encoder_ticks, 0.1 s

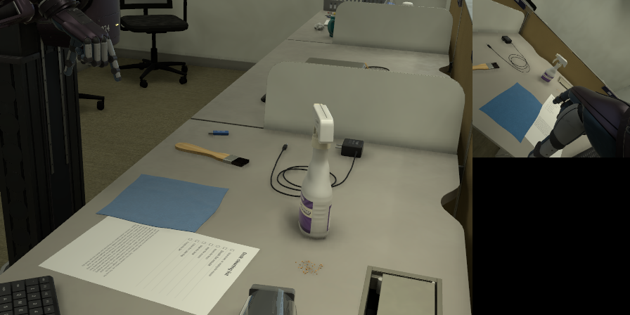R joints -63 68 91 119 89 -81 7, 318 -446 256, 0 0 -100, 100 0 0, 60, tips 13 -10 103, 13 88 104, 5 36 64, -9 33 59, -18 32 52. Torso joints 591. Camera 867 -1409 541, -25 89 -38, 96 29 4
1328,2820,3085,3402,3064,1129,2125,60,13,-10,103,13,88,104,5,36,64,-9,33,59,-18,32,52,591

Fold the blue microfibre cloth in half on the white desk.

1347,2810,3026,3422,3035,1156,2137,43,13,2,104,13,75,105,5,37,62,-9,33,55,-18,33,50,592
